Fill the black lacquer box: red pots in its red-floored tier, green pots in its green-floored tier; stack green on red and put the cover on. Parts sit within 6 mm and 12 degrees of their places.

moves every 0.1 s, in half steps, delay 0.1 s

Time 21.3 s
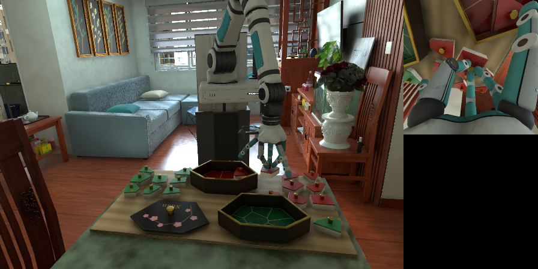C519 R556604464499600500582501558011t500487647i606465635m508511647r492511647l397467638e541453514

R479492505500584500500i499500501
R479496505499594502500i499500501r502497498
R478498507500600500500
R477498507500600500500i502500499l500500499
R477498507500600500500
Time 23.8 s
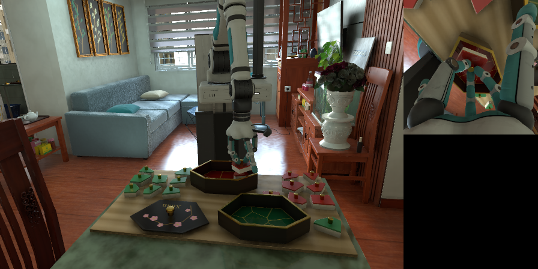C519 R533602470499600500400499505011t500487647i604466637m508511647r492511647l399468638e529449517

R499498502500500500500
hold
hold
hold
R497504501
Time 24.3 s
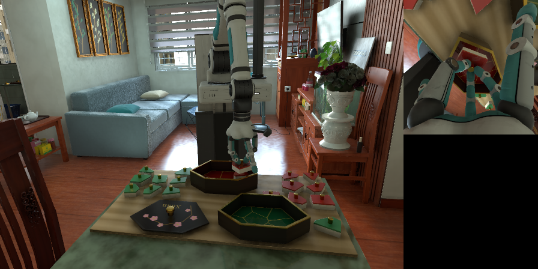C519 R533602470499600500400499506011t500487647i604466637m508511647r492511647l399468638e529449517

R498510499
R498516499
R500520500
R500522500
R501524498
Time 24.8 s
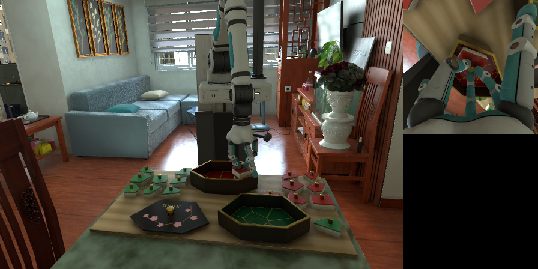C519 R533606469499600500400499505011t500487647i604466637m508511647r492511647l399468638e529451514

R501526498
R501528503
R504522506
R508516507
R508514507
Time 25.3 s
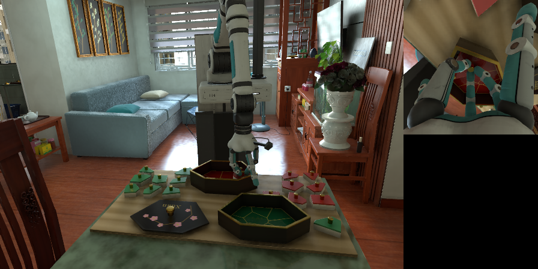C519 R534613469499600500400499506011t500487647i604466637m508511647r492511647l399468638e530456508

R504512506
R501508503
R499506502
hold
hold
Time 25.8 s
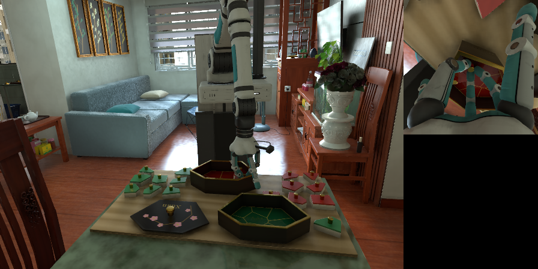C519 R535616470499600500400499505011t500487647i604466637m508511647r492511647l399468638e531459506

hold
Rt500502499r502498499l500499500
R499496502t500501500i501500500m500499500r501499500l500499500
Rt500499500m500501500r500501500l500501500
Rl500501500
Rt500499499i500499500m501501499r499501499
Ri500499500m501501500
R497496501t500497500i500500501m502503500r498502500
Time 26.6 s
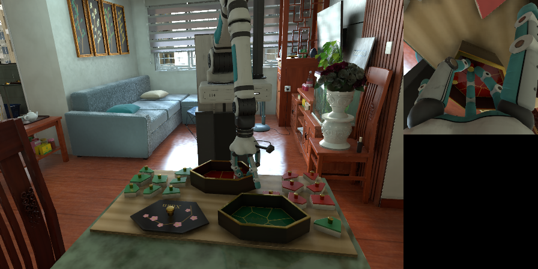C519 R535616470499600500400499505014t500486647i605466636m509513647r491512647l399468638e531458506

R497480501501498498500t500496500m502503500r498503500
R499458502t500496500i503499498l496498497
R510442497500492500500i506498495m501501500l493497495
R524434487500482500500i507498494l493497494
R545444473500468500500i505498495l493497495
